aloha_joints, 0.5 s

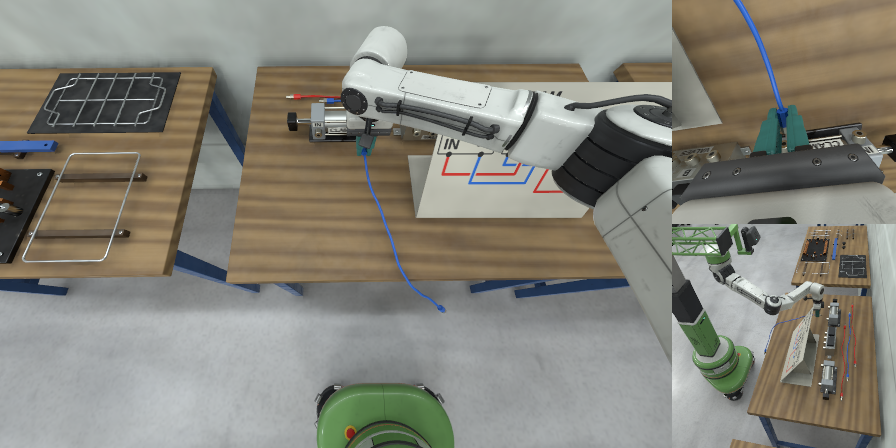R joints 26 71 -97 87 71 -82 62, 896 124 933, 1 0 -100, -2 100 0, 14. Torso joints 539. Base. Head 0 69. Camera 498 195 1433, 36 0 -93, 0 -100 0
[0.461, 1.232, -1.693, 1.523, 1.231, -1.432, 1.088, 0.14, 0.539, 0.000, 0.000, 0.000, 0.000, 1.201]

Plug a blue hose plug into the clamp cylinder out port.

[0.460, 1.231, -1.692, 1.521, 1.230, -1.433, 1.095, 0.00, 0.539, 0.000, 0.000, 0.000, 0.000, 1.201]
